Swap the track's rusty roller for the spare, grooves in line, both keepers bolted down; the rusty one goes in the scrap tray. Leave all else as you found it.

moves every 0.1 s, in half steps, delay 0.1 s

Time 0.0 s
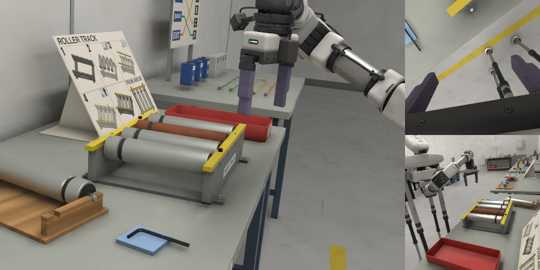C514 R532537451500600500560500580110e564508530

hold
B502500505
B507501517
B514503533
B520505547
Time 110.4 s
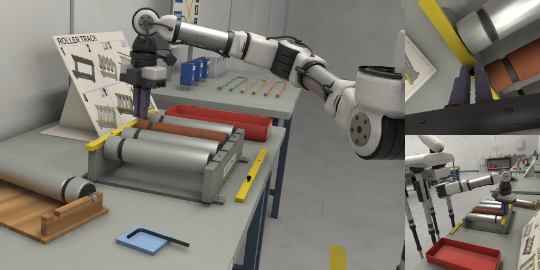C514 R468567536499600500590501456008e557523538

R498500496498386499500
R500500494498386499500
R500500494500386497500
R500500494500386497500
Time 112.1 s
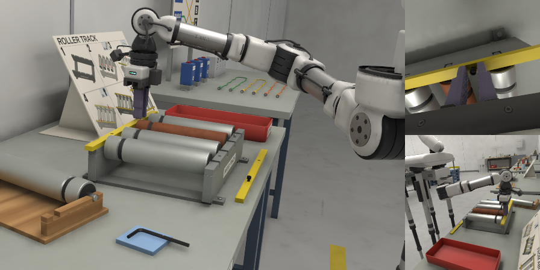C514 R468567535500600500528500596023e556526538

R501482496500510500500
R498468490500522500500
R492472478500550500500
R492488467500578500500
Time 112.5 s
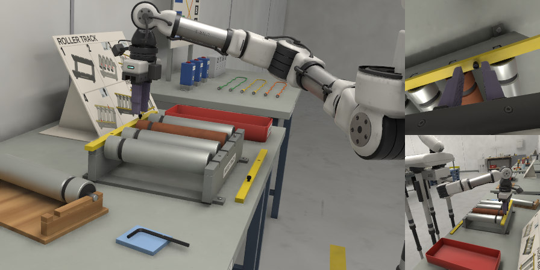C514 R467562534500600500540500592027e556524537

R491498461500592500500
R490500460500594500500
R489500457500594500500e491480489
R491500458499594502500
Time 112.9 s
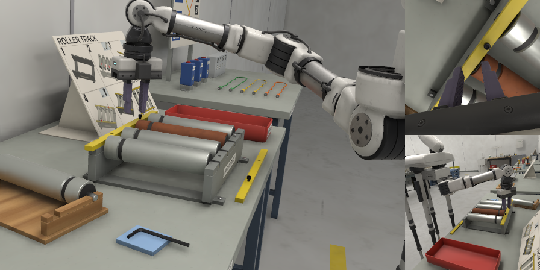C514 R465561525500600500588500548027e554521536

R490502460499594502500
R490508463499588502500
R494520474500562500500
R498530487500534500500
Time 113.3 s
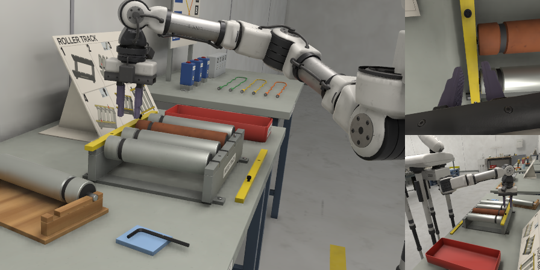C514 R463563517500600500599500485027e551517533

R498532496
R498526499
R500512500500500500500
R502504501
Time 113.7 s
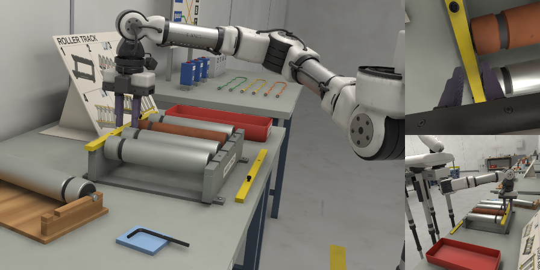C514 R463569516500600500597500476027e551519534

hold
hold
R497500500499502502473
hold
hold
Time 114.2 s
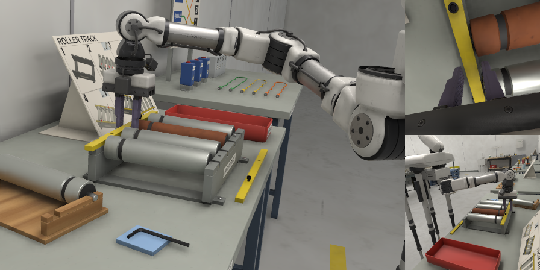C514 R463569516500600500597500475027e551519534

hold
hold
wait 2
R500486500
R496472502501502498500
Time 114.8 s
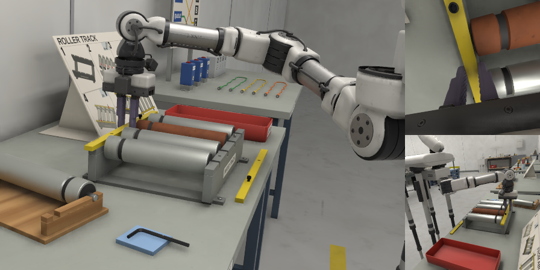C514 R463569516500600500597500474017e551519534

R476468506
R454478511
R446506512
R450536513
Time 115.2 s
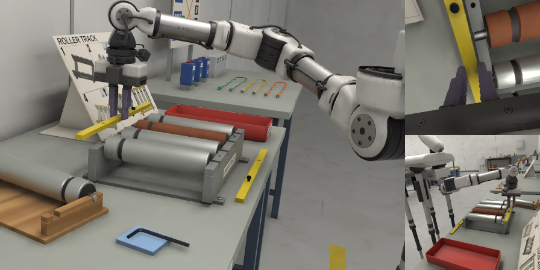C514 R456564518500600500596499474017e546517531

R471560510
R489570504
R500568500
R501560498
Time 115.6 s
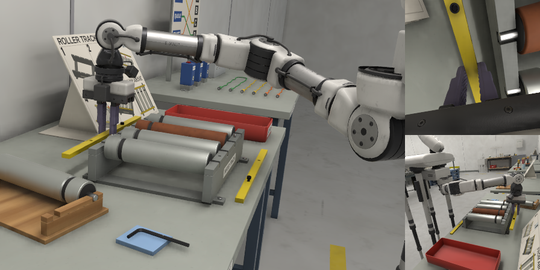C514 R451577519500600500596500474017e540523529

R502550501
R502540501
R500528500
R500518500
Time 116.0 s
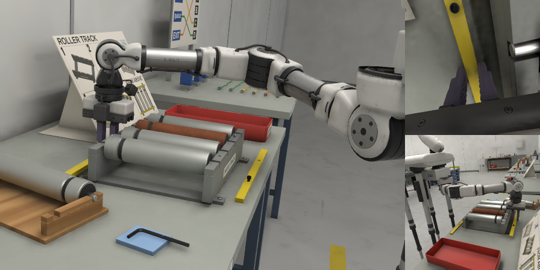C514 R451587519500600500596500474017e541529530

R500508500
hold
hold
R500500500500500500500
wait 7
R500500500500500500514
R500500500500500500509
hold
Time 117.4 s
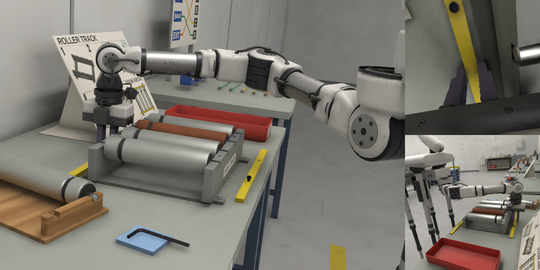C514 R451588519500600500596500474017e541530531

hold
hold
hold
R500496500
R500478500
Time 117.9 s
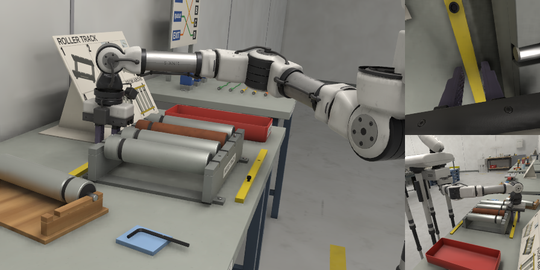C514 R451588519500600500596500474026e541530531

R500456500
R500434500
R500416500
R501398498
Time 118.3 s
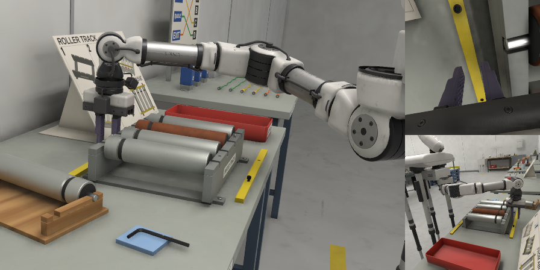C514 R451580519500600500596500474026e541526530

R507392498500510500500
R527410502500542500500
R547438506500572500500
R559468508500590500500
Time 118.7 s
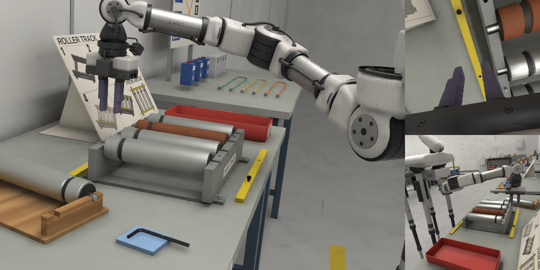C514 R453559519500600500592500461026e542515528

R563488506500598500500
R563498506500600500500
R563502506499598502500
R559502505497592500500e557496519
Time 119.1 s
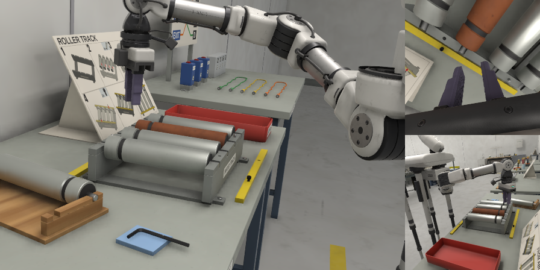C514 R466554521500600501546501411026e555508532

R553500506498582499500e548504517
R543500505498568499500e541496511
R531500503500550500500e533488504
R517500501500526500500
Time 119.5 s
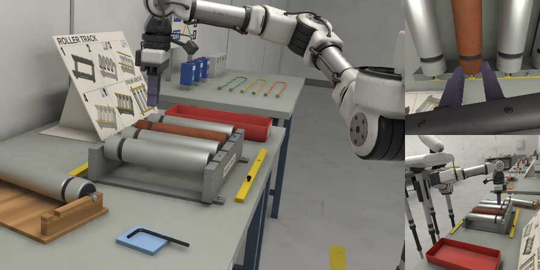C514 R478554522500600500487500401026e566507535

hold
hold
R514506496500500500540
R533514492500502500540
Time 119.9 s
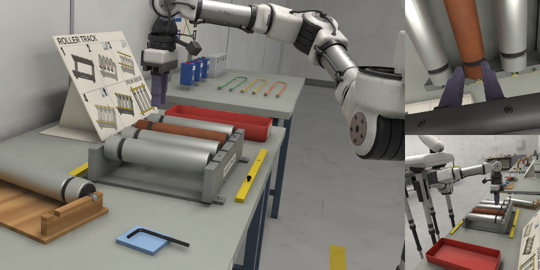C514 R480554522500600500476500403026e569506535

R553524487498502499540e547516516
R563532485498500499540e552540526
R556546487500500500540e547546524
R542558491500500500529
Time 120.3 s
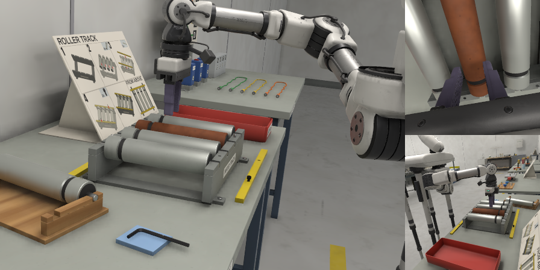C514 R490559520500600500475500403039e578510539

R524560494
R507554498
R500546500
R500534500
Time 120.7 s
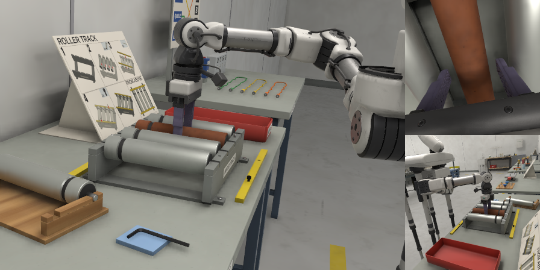C514 R496571518500600500475500403068e583517541

R500518500
hold
R500500500
hold
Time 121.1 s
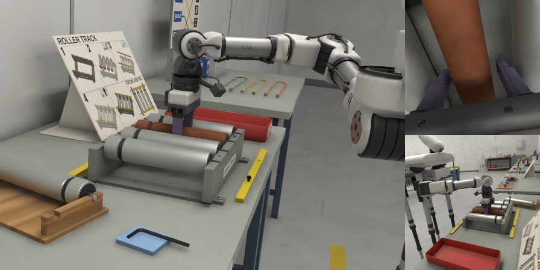C514 R495576518500600500475500403068e583519542

R500500500500500500460
R500500500500500500460
R500500500500500500460
hold
R500500500500500500460
R500500500500500500490
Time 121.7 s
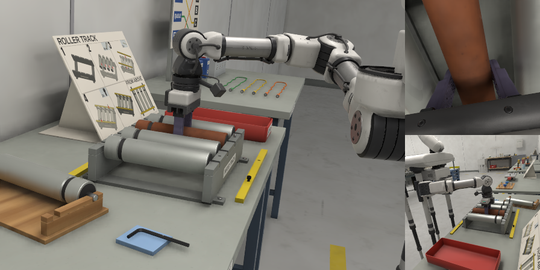C514 R495576518500600500475500403050e583519542

R500500500500500500490
R500500500500500500490
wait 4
R500482500
R500462500
R500436503
R504422511
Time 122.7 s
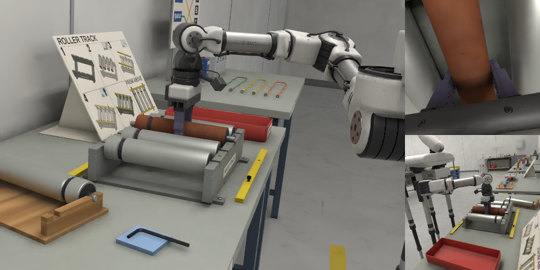C514 R495571518500600500475500403049e583517542

R514436549
R523460588
R531482612
R534492621
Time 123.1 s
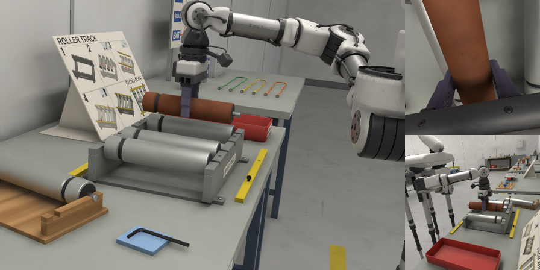C514 R499559531500600500475500403049e587513540

R534498623
R534498623
R534498623
R534496623
